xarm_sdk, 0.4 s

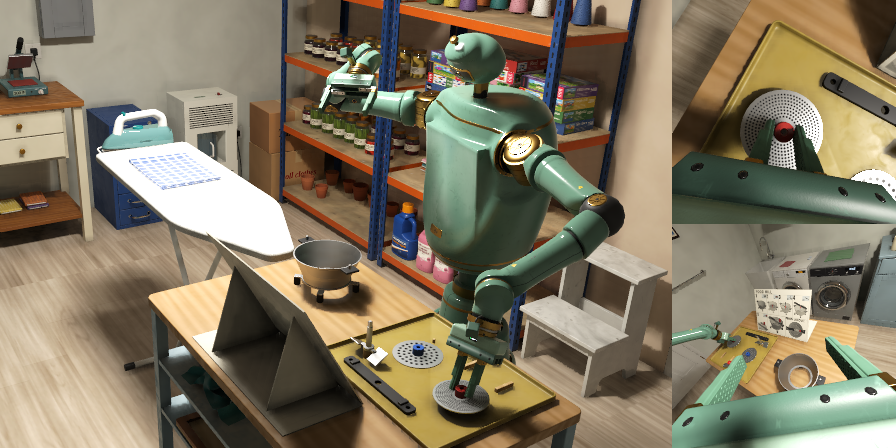R 411 -90 452, 58 67 -46, 73 -68 -7, 110. L 423 603 45, 36 18 -91, 44 -90 0, 27. Base. Camera 1212 1718 967, -37 -84 -39, -92 39 4
right.set_servo_cartesian([411.0, -89.9, 452.5, -171.2, -62.5, 39.0])
right.set_gripper_position(850)
left.set_servo_cartesian([422.7, 603.4, 45.0, -179.7, -23.9, 25.9])
left.set_gripper_position(208)
base.move(0.0, 0.0, 0.0)

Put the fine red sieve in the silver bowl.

right.set_servo_cartesian([410.8, -90.2, 452.5, -171.2, -62.5, 39.0])
left.set_servo_cartesian([421.9, 603.9, 85.5, -179.7, -23.9, 26.0])
left.set_gripper_position(0)
